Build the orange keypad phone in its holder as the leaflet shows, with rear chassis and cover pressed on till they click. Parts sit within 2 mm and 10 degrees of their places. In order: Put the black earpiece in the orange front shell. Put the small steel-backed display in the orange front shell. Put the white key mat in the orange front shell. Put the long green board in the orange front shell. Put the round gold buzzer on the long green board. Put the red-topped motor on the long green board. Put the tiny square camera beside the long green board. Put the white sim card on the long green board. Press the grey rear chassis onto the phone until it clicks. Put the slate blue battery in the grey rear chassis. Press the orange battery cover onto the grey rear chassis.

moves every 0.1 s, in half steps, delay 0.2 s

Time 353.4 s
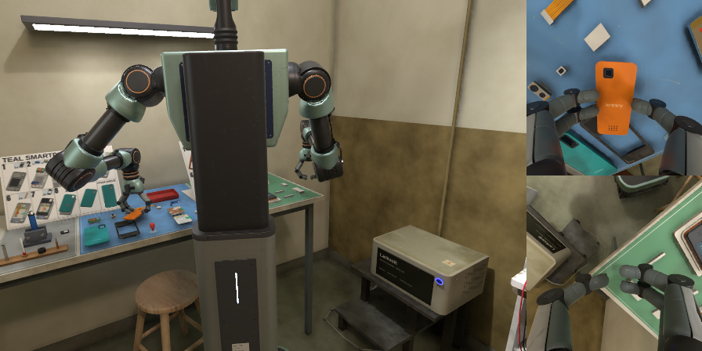C516 R548610596500600501401500513013t500485630i512514630m488515631e555576520 L369627545501600500598499482040t500530630i512474631m488473631e361560468

L574500481500474500500
L553498488500482500500
L539498490500486498500
L519498493
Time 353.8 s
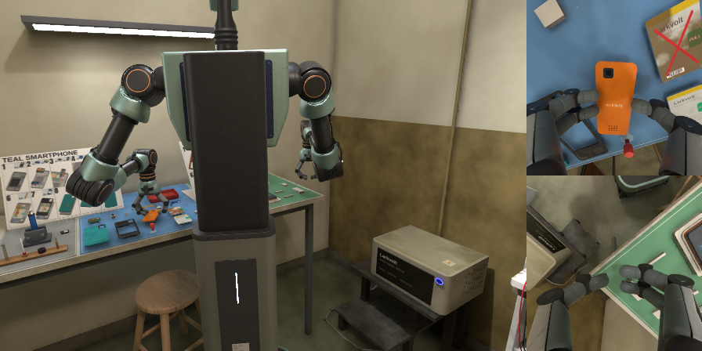C516 R548610596500600501401500513013t500485630i512514630m488515631e555576520 L388627541501600501600499505040t500530630i512474631m488473631e376571464

L507498495498498500500
hold
L500498500500500500500
hold
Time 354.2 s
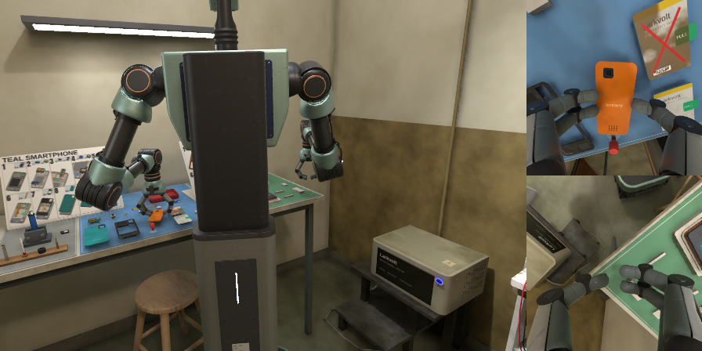C516 R548610596500600501401500513013t500485630i512514630m488515631e555576520 L392627540501600500600499510039t500530630i512474631m488473631e382574463

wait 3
L500500498
hold
L500500498
hold
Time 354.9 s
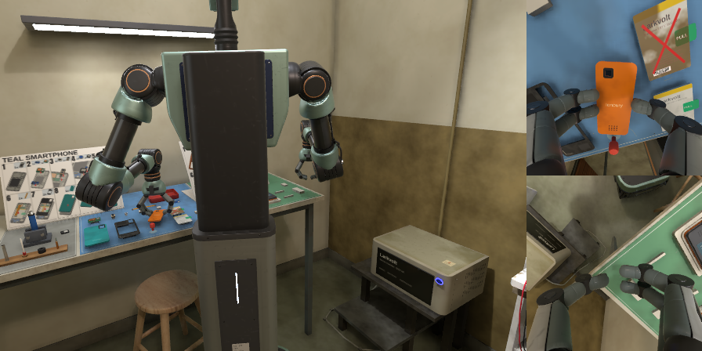C516 R548610596500600501401500513013t500485630i512514630m488515631e555576520 L392627541501600500600499510039t500530630i512474631m488473631e382574464

hold
L498504500500484500500
L498510500500470500500
L496514501500462500500
L496514501500460500500
L496512501500460502500
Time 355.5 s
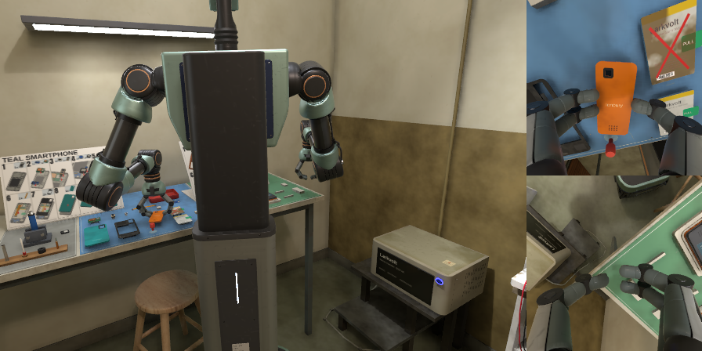C516 R548610596500600501401500513013t500485630i512514630m488515631e555576520 L392628541501600500598499520039t500530630i512474631m488473631e383574464

L496508499502458502500
L498506498502460500500
L498504498500462500500
L498504498500476500500
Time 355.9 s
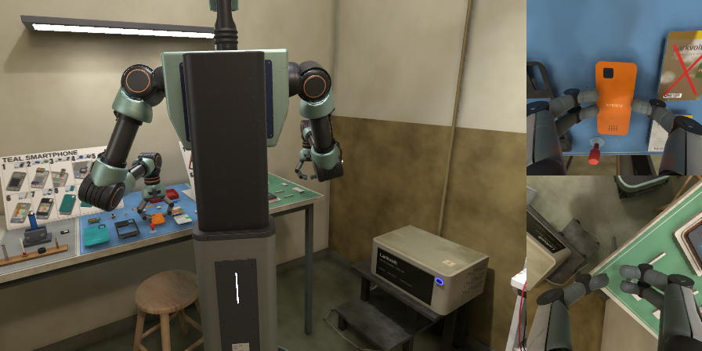C516 R548610596500600501401500513013t500485630i512514630m488515631e555576520 L391631542500600500588500547039t500530630i512474631m488473631e384575464

L500502500500490500500
hold
hold
L500500498
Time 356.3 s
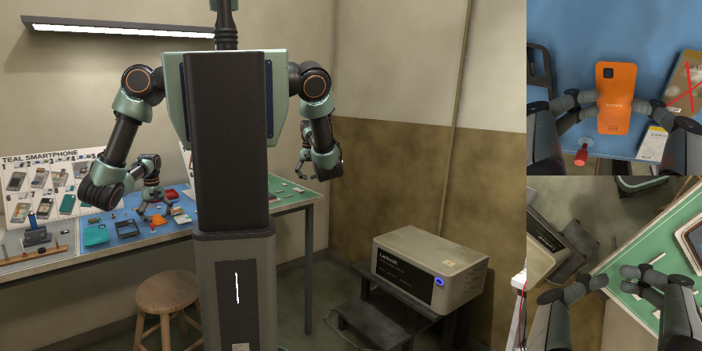C516 R548610596500600501401500513013t500485630i512514630m488515631e555576520 L391632542500600501578499562039t500530630i512474631m488473631e384575464

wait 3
Lm500502499
Lt500499499i500499500m500499500
Lt500502500i500496500m500496500
Lt500503500i500495500m500496500
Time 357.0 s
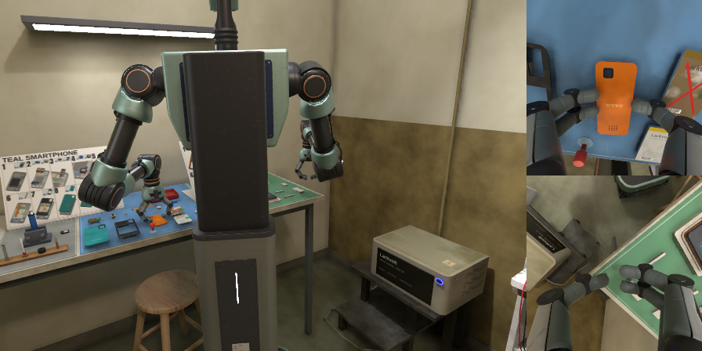C516 R548610596500600501401500513013t500485630i512514630m488515631e555576520 L391632542500600500578499562039t500530630i512474631m488473631e384575464

Lt500503500i500495500m500496500
Li500496500m500497500
Li500497500
hold
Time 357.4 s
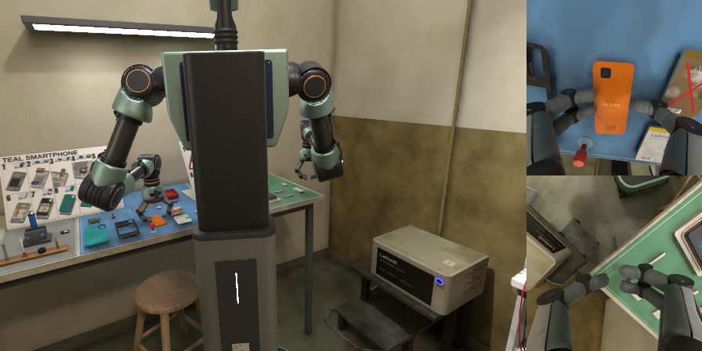C516 R548610596500600501401500513013t500485630i512514630m488515631e555576520 L391632542500600500578499562045t500532630i512470630m488470631e384575464

hold
hold
hold
Lm500500499
Li500500501
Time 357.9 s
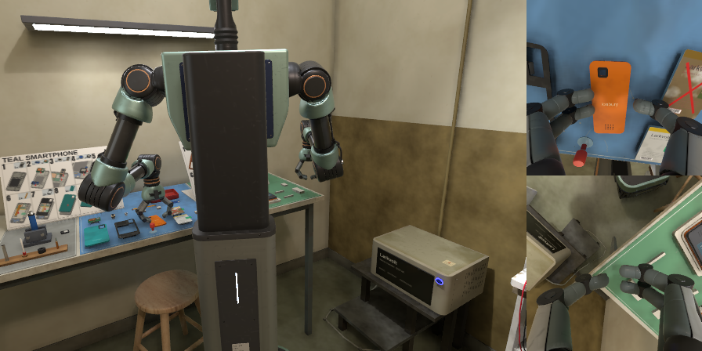C516 R548610596500600501401500513013t500485630i512514630m488515631e555576520 L391632542500600500578499562048t500533630i512467630m488467631e384575464

Lm500501499
hold
Li500501501
hold
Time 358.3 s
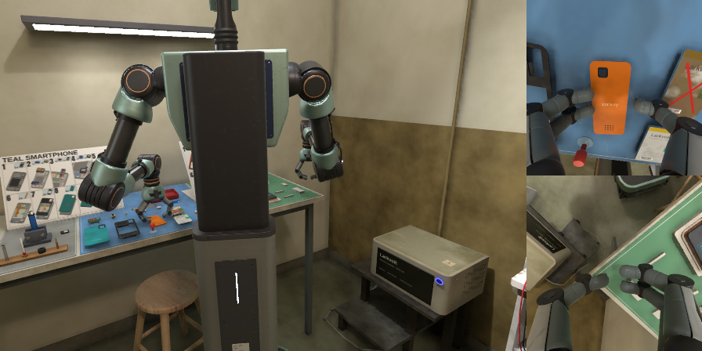C516 R548610596500600501401500513013t500485630i512514630m488515631e555576520 L391632542500600500578499562048t500533630i512468630m488468631e384575464

L500496498m500501500
L500494500
L500494500m500501500
L502494500
L502494498m500501499
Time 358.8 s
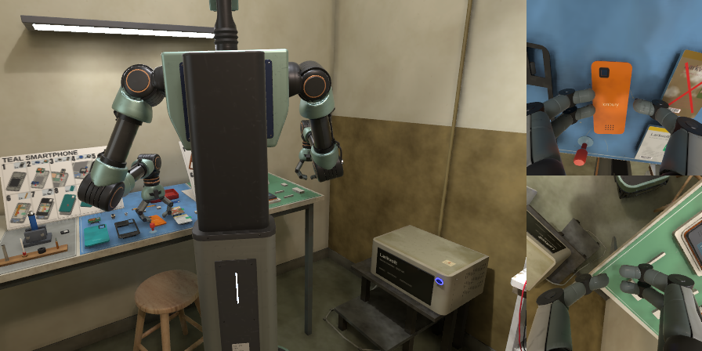C516 R548610596500600501401500513013t500485630i512514630m488515631e555576520 L391632542500600500578499562047t500533630i512469631m488468631e384575464

hold
Lm500501499
L500498498
hold
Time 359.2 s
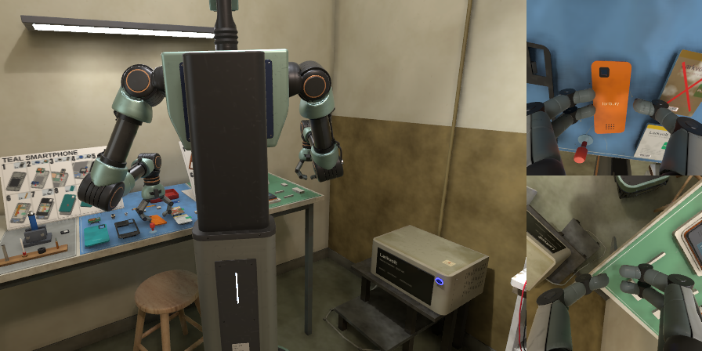C516 R548610596500600501401500513013t500485630i512514630m488515631e555576520 L391631542500600500578499562047t500533630i512469631m488469631e384575464

hold
L500502498498500502500i500499500
L500504498497500505500
L502506498495500507500
L502506498
L502504498496500503500
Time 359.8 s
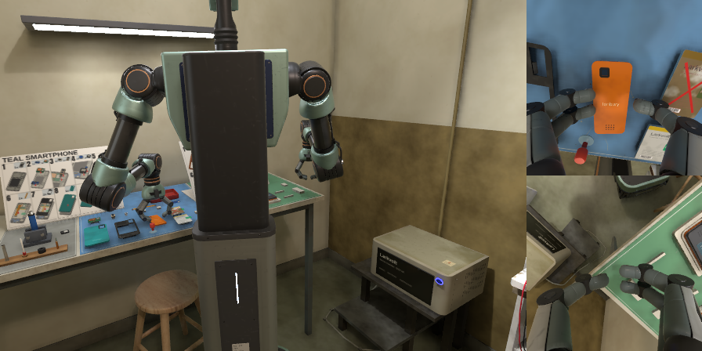C516 R548610596500600501401500513013t500485630i512514630m488515631e555576520 L391632542499600499578501562047t500533630i512469630m488469631e385576464

hold
hold
L500498498
hold
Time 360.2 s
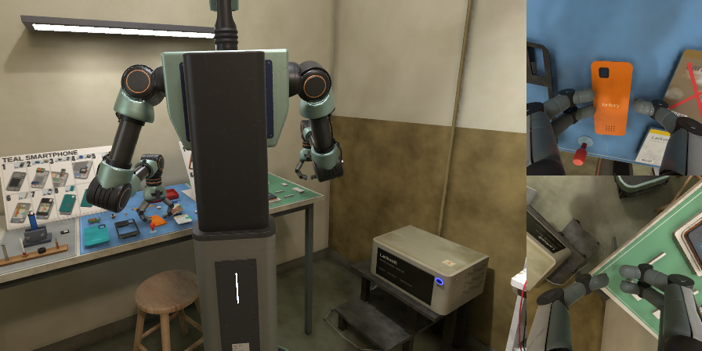C516 R548610596500600501401500513013t500485630i512514630m488515631e555576520 L391633542497600497578504562047t500532630i512469630m488469631e388577466

hold
Li500501501m500502500
Lt500496500i500505501m500505500
Li500505500
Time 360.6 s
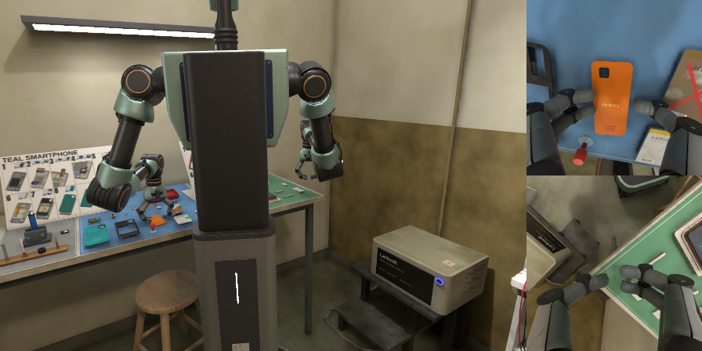C516 R548610596500600501401500513013t500485630i512514630m488515631e555576520 L391633542497600497578504562047t500532630i512469630m488469631e388577466

Lt500495500
Lt500497499i500501499m500501499
hold
Lm500502499
